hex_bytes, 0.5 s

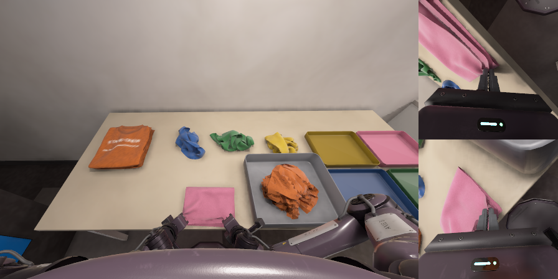R 87 732 145, -8 85 53, 60 46 -65, 3. L -133 733 155, 13 84 53, -77 42 -48, 2. Base. Head 0 50. Camera 761, -1 77 64, 100 1 0

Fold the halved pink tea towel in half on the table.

7E18427E6800800800FEB8268337D3800800800FD2800800800800800
